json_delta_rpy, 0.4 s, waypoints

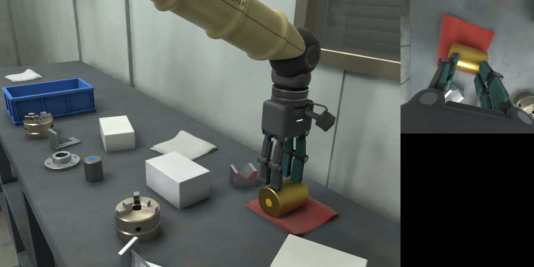R 853 -580 879, -1 -1 -100, -100 -2 1, 44. Camera 361 -1016 1219, 53 76 -37, 83 -57 1

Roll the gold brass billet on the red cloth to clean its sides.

{"arm": {"position": {"x": -1.4, "y": 38.4, "z": -4.6}, "rotation": {"roll": 0.1, "pitch": 0.0, "yaw": 0.0}, "grip": 0.39}}
